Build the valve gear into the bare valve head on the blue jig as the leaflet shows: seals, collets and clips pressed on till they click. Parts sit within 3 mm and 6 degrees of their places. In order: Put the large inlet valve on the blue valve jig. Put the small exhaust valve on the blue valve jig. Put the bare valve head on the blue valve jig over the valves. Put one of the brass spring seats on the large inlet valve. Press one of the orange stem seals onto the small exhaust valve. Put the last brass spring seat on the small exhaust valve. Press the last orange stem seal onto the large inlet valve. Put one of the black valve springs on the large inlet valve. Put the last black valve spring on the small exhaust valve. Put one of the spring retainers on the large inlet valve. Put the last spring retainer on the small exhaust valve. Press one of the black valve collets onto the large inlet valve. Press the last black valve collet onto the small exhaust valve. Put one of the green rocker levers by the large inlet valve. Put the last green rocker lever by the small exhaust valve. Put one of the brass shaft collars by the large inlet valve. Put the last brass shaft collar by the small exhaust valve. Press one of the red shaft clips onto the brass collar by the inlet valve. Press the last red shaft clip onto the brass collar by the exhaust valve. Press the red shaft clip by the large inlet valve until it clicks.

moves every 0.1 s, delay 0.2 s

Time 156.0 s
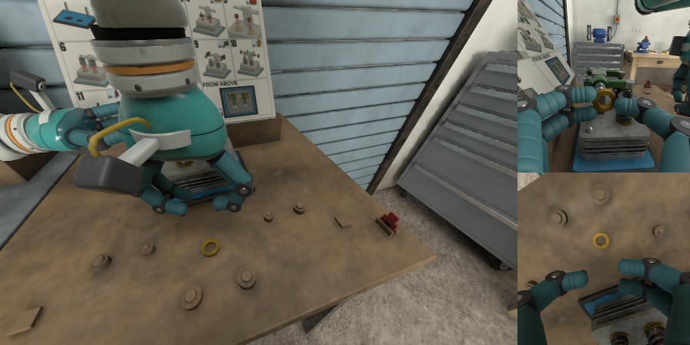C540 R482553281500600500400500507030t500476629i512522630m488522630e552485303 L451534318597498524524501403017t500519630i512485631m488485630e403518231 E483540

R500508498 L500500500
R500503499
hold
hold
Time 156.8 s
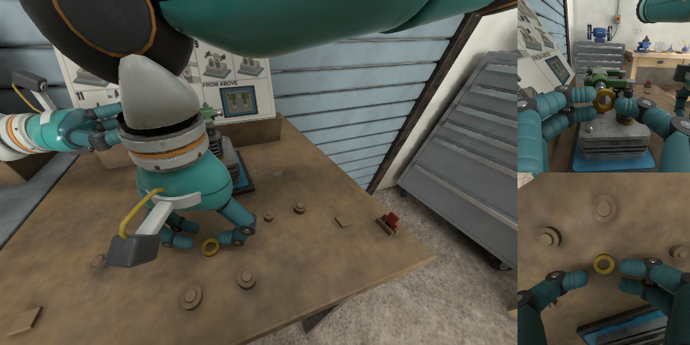C540 R482562279500600500400500507031t500475630i512523631m488523631e552489302 L452534318597499524524500403017t500519630i512485631m488485630e403518231 E483540

R500512500i500495500m500495500 L511499504
R500507500t500505500i500495500m500495500 L509500503
R500503500t500503500i500495500m500495500 L509500503
Rt500502500i500495500m500495500 L509500503
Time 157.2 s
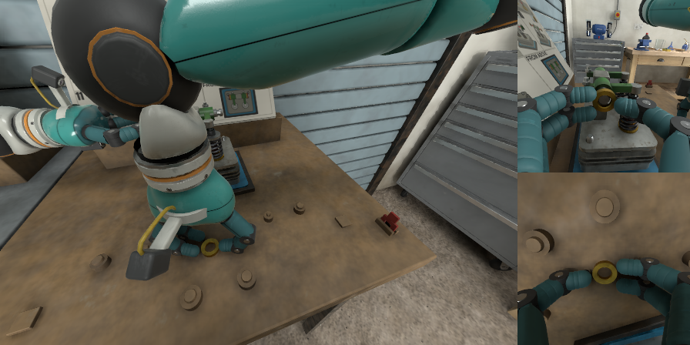C540 R482567279500600500400500507022t500480630i512519631m488519631e552492301 L456534320597501524524499403017t500519630i512485631m488485630e405518233 E483540

Rt500498500i500499500m500495500 L507500502
Ri500501500m500498500 L504500502
Rt500502499i500498499m500499499 L502500501
Rt500505497i500496498m500498498
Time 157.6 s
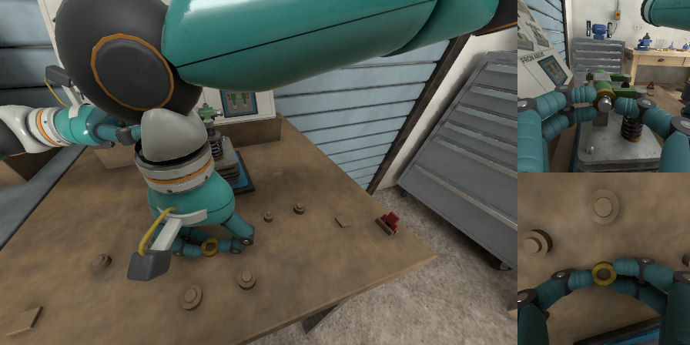C540 R482567279500600500400500507020t500479630i512517631m488515631e552492301 L459534321597501524524499403017t500519630i512485631m488485630e406518234 E483540

R501498500t500507497i500495498m500497498
R501494500m500496498
R500489500t500506498i500494498m500495498
R500487500
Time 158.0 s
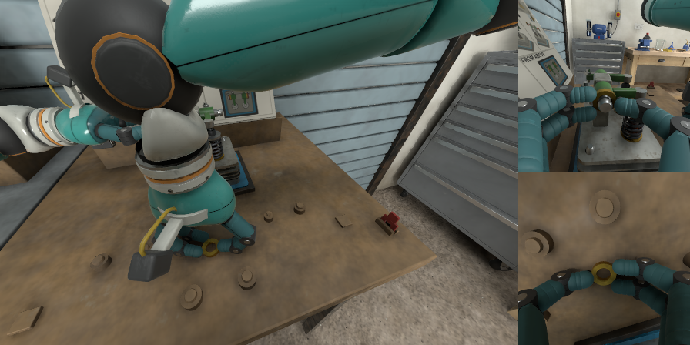C540 R483566279500600500400500507018t500481629i512517630m488515630e552492301 L459534321597501524524499403017t500519630i512485630m488485630e406518234 E483540

R500489500
R500492500
R500495500
hold
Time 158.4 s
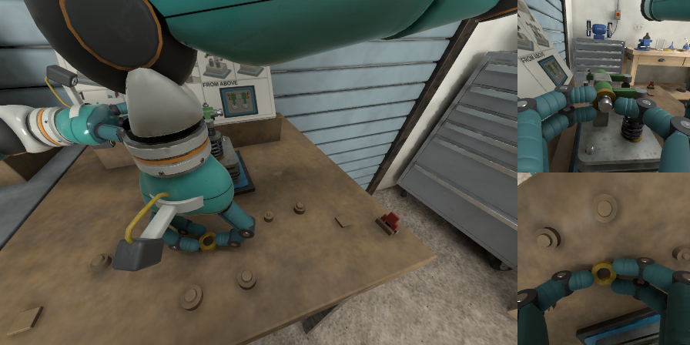C540 R482561279500600500400500507017t500481629i512517631m488515630e552489302 L459534321597501524524499403017t500519630i512485630m488485630e406518234 E483540

hold
hold
R502494504499503504500 L501500500t500497498i500503498m500502499
R504487509497506509500 L500500500t500500501i500501500m500501500
R508481517494511515500 Lt500502500i500498500m500498500
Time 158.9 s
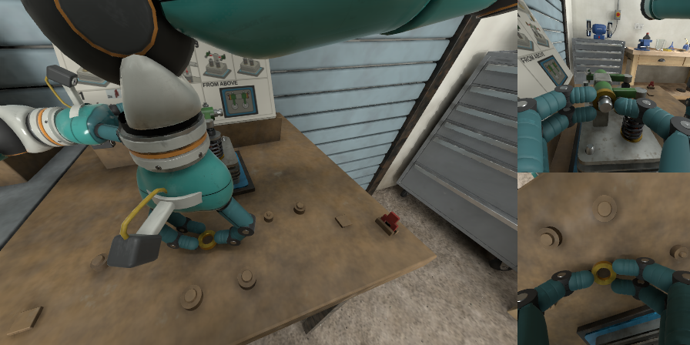C540 R482560279500600500400500507017t500481629i512517631m488515630e554489302 L459534321597501524524499403017t500519630i512485630m488485630e406518234 E483540

R510478523491515519500e557497500 L499500500t500503500i500497500m500497500
R511480527489517521500e561500495 L496500499500500501500t500505500i500495500m500495500
R510484527487517521500e557505489 L491500497501500502500t500498499i500500501m500500501
R509487527485517521500 L482500489503500506500t500494498i500503499m500503499
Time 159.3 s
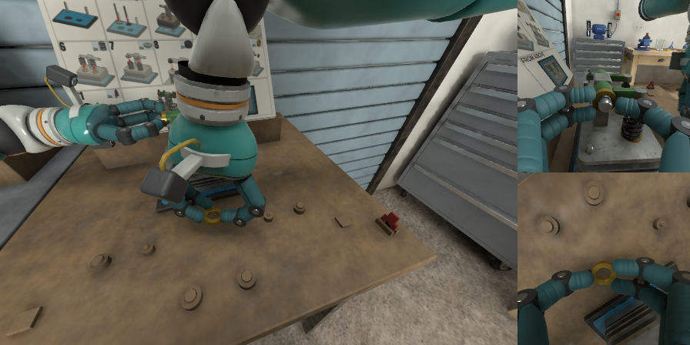C540 R485552287476597492406479527017t500481629i512517631m488515630e576488302 L459534321597501524524499403021t500522630i512483630m488483630e406518234 E483540

R509487528484516522500 L474500480507501511500t500494500i500503500m500503500
R509489527482515522500 L472501470511502517500t500497499i500502499m500501499e465489469
R509490527481515521500 L474501463514503523500t500499500i500501500m500500501
R508491528479514521500 L476501459515506527500i500502499m500502499
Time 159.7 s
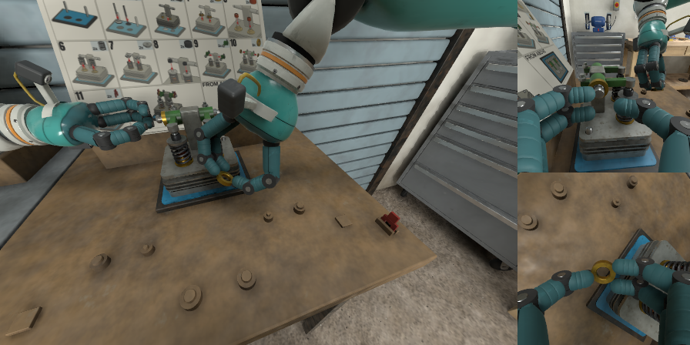C540 R488545298444581481426462555017t500481629i512517631m488514630e596493295 L450534315597511523522509403016t500517629i512484630m488485630e396516225 E483540

R508491529478512521500 L479501459516509529500t500497499i500504499m500504499
R507491529477511521500 L482503459516511530500t500500501i500500501m500499500
R506491530476509520500 L484503458516514531500i500499501m500499501
R504491530476507519500 L485503460514516531500m500498501
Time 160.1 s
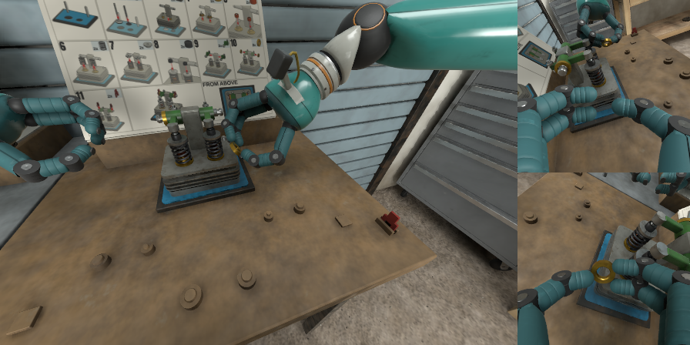C540 R491541311419552473451465580017t500481629i512517631m488514630e602504287 L441535297587545521503537407012t500516628i512486630m488487630e381505209 E483540

R502491530477505518500 L487504461512517530500
R496492528478504517500 L488505461510519529500
R490493525480503516500 L487505459509522530500
R487495517486501511500 L487506459507523529500
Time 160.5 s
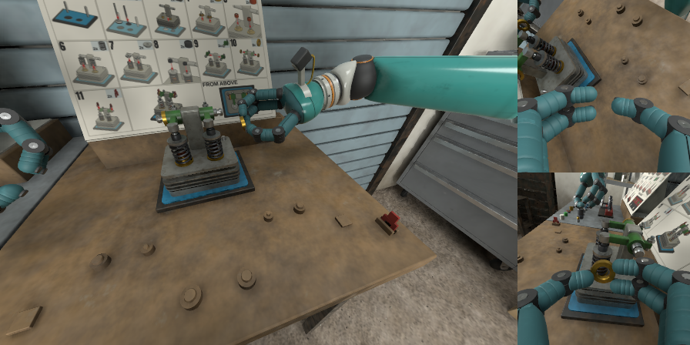C540 R492536324407518469466485593017t500481629i512517631m488514630e592515285 L434538279563576516462547420015t500517630i512485631m488485631e373492198 E483540

R488497508492500505500e478508501 L488509459504523528500
Re490506498 L489512459501522526500
R498501500499501501500 L490515459499521524500
L491520464498519520500
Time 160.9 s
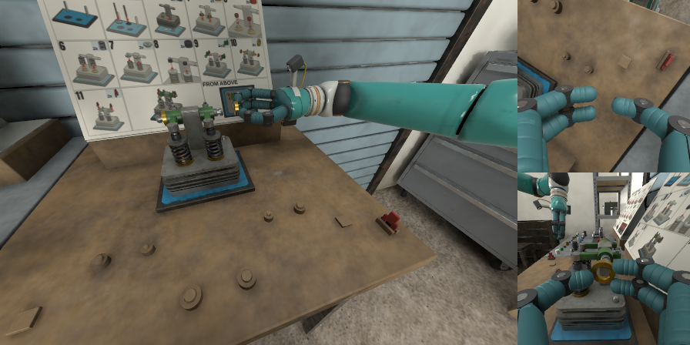C540 R487534330405500469469499595017t500481630i512517631m488514630e582519286 L428542261529595507422528444015t500517630i512485631m488485631e371482194 E483540

L492525471498516516500
R500500500 L496520483498509510500
L499513493499504505500
L500506499
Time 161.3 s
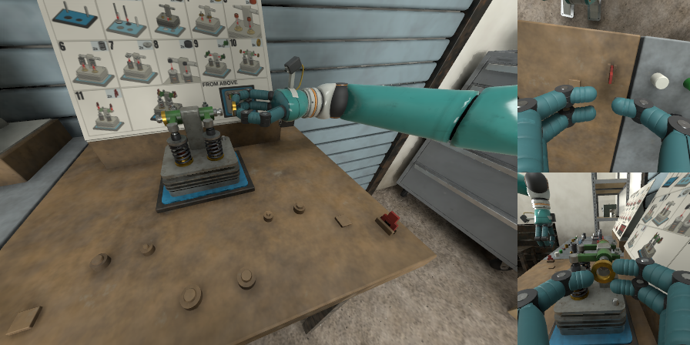C540 R487534330405499469470499595017t500481630i512517631m488514630e582519286 L424551246503600501406503467015t500517630i512485631m488485631e371484193 E483540

Ri500493496m500497499
hold
L500500500
hold
